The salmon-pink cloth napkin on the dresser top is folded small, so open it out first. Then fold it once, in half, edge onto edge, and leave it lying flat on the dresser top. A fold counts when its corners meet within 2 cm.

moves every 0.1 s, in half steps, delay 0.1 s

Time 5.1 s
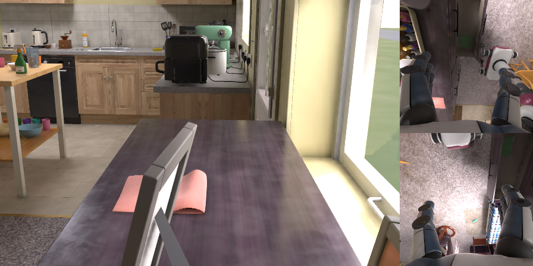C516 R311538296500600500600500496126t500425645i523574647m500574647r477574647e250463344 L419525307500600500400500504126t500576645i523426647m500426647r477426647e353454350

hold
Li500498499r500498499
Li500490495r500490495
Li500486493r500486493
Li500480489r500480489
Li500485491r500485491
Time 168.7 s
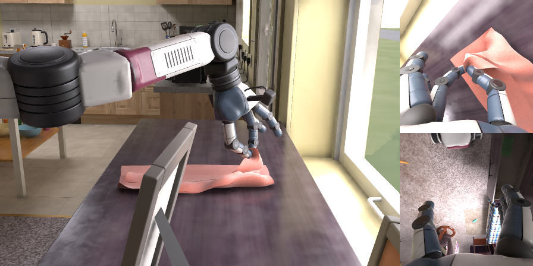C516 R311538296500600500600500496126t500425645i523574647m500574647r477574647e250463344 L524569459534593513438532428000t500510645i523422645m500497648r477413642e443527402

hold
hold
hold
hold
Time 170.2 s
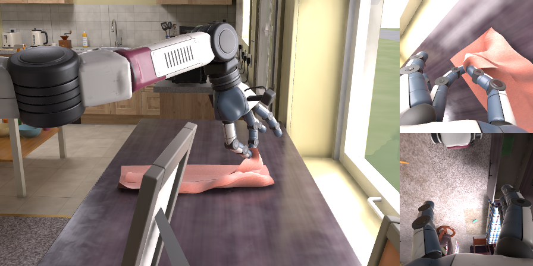C516 R311538296500600500600500496126t500425645i523574647m500574647r477574647e250463344 L524569459534593513438532428000t500510645i523422645m500497648r477413642e443527402

hold
hold
hold
hold
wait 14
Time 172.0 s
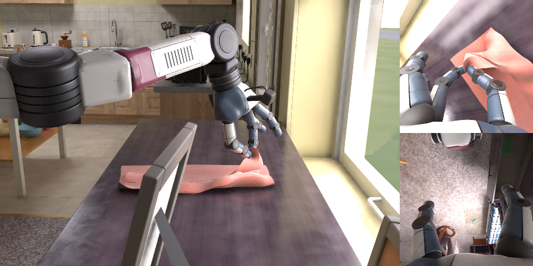C516 R311538296500600500600500496126t500425645i523574647m500574647r477574647e250463344 L524569459534593513438532428000t500510645i523422645m500497648r477413642e443527402

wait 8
L502492509500496497500
L508486519501492492500
L513482531500490487500
L515482537500486484500
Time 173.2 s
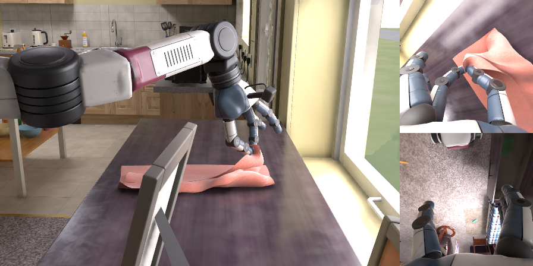C516 R311538296500600500600500496126t500425645i523574647m500574647r477574647e250463344 L525568460536592514441534427000t500510645i523422645m500497648r477413642e443527403

Re500500500 L516492541500482482500e499498517
L518504540499482480500e498498513
L516512534499486483500
L513518528497488487500
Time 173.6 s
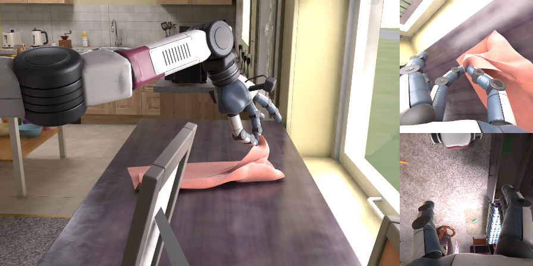C516 R311538296500600500600500496126t500425645i523574647m500574647r477574647e250463344 L528566469545588518454540420000t500510645i523422645m500497648r477413642e443528407

L510516521498490488500
L506510516499492493500
L502504506
hold
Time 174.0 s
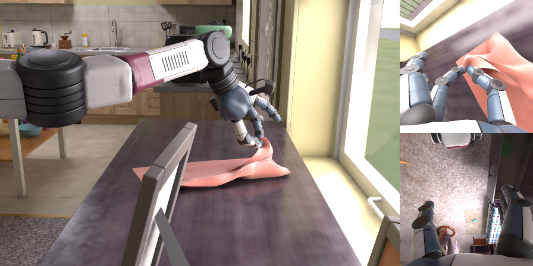C516 R311538296500600500600500496126t500425645i523574647m500574647r477574647e250463344 L531569473550584520463541417000t500510645i523422645m500497648r477413642e443529409

L500500500
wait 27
Lm500525485r500497498
Lt500493496i500494497m500515491r500496497
L499498498t500506499i500483491m500494497r500489492
L497494500t500515500i500480488m500481498
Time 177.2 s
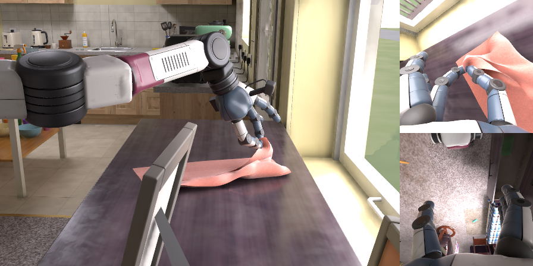C516 R311538296500600500600500496126t500425645i523574647m500574647r477574647e250463344 L531569474550584520464542417000t500510645i523421644m500496648r477413641e443529409

L496490498t500517501i500484490m500479499r500485488
L495486497i500489492
L489478493t500507500m500492500r500493494
L482468491501502502500m500498500
